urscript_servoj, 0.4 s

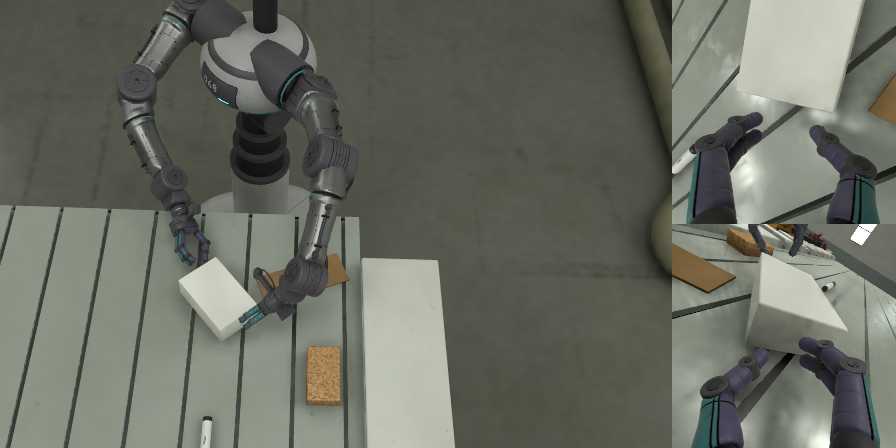R joints 81 -11 72 63 -25 5 -4, 382 235 30, 33 90 -29, 86 -16 48, 22, tips 0 -17 96, 8 16 96, -8 16 96. L joints 130 49 -4 56 9 -58 -51, 403 425 59, 43 -35 -83, -90 -4 -44, 35, tips 0 25 96, 8 -21 97, -8 -21 97. Torso joints 194. Camera 879 985 1447, -44 -36 -82, -70 71 7
servoj([1.4139, -0.1902, 1.2480, 1.0914, -0.4285, 0.0901, -0.0780]) # right
rq_move(187) # right
set_thumb([0.000, -0.017, 0.096]) # right
set_index([0.008, 0.016, 0.096]) # right
set_middle([-0.008, 0.016, 0.096]) # right
servoj([2.2674, 0.8637, -0.0611, 0.9727, 0.1506, -1.0189, -0.8950]) # left
rq_move(148) # left
set_thumb([0.000, 0.025, 0.096]) # left
set_index([0.008, -0.021, 0.097]) # left
set_middle([-0.008, -0.021, 0.097]) # left
set_torso([0.194])

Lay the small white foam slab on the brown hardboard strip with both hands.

servoj([1.3863, -0.2176, 1.2606, 1.0415, -0.4442, 0.0733, -0.0866]) # right
rq_move(186) # right
servoj([2.1323, 0.9088, 0.0228, 0.9144, 0.1941, -1.0168, -0.9588]) # left
rq_move(147) # left
set_thumb([0.000, 0.024, 0.096]) # left
set_index([0.008, -0.022, 0.097]) # left
set_middle([-0.008, -0.023, 0.097]) # left
